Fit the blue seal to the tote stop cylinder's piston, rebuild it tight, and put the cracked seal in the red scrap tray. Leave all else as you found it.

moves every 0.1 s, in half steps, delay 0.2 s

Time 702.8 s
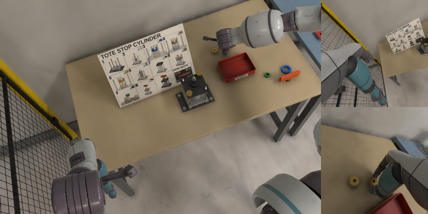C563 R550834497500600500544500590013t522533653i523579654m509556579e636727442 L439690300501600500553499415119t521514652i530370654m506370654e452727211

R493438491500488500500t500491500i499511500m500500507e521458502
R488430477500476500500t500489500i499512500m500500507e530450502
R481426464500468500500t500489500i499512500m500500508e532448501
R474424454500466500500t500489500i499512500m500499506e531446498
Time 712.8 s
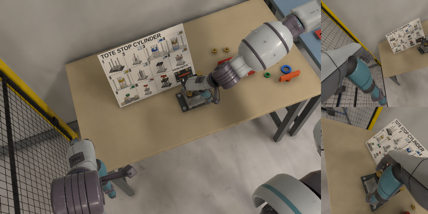C563 R507801406500600500410501544055t521507653i523612654m509554593e630705440 L439691300501600500553499415119t521514652i530370654m506370654e452727212

R526504537e535500504
R506498546e525494502
R486500544i498505500e504492500
R472504536i499508500e486498498
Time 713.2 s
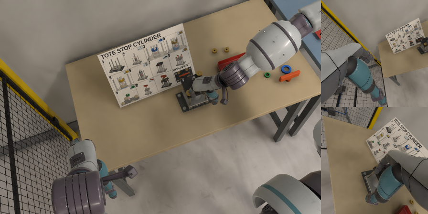C563 R513800411500600500410500544049t521507653i522600655m509554593e637705441 L439690300500600500553500415119t521514652i530370654m506370654e452727212

R460498527i500509500e475500498
R460498518e473496497
R476496510i501501500
hold
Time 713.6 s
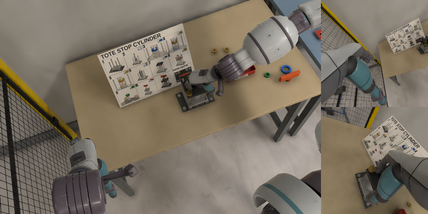C563 R507801417501600499410501544053t521508653i521609655m509554593e632705440 L439691300501600499553499415119t521514652i530370654m506370654e452727212

Ri500499500
hold
hold
hold
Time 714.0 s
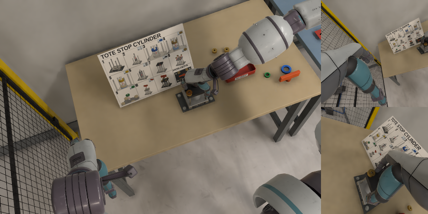C563 R505800418501600499410501544053t521508653i521609655m509554593e632704440 L439690300500600500553499415119t521514652i530370654m506370654e452727212

R498500499
hold
hold
hold
